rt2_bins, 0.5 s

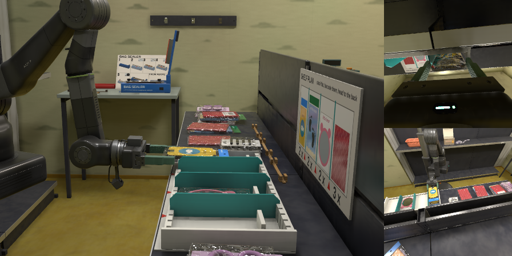R 128 -587 37, 38 -93 -2, 93 38 0, 88. Base. Camera -819 -1061 342, 89 39 -22, 40 -92 0

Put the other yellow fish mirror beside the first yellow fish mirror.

0 129 129 114 133 130 128 64 128 128 128
